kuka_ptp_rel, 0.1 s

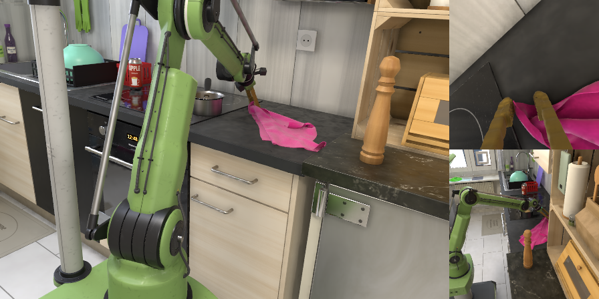R joints -19 25 112 -9 47 -132, 914 276 926, 67 12 -73, -27 -88 -39, 28. Torso joints 17. Camera -431 -527 1312, 76 54 -36, 59 -81 5

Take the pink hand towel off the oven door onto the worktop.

GRIP(32.4)
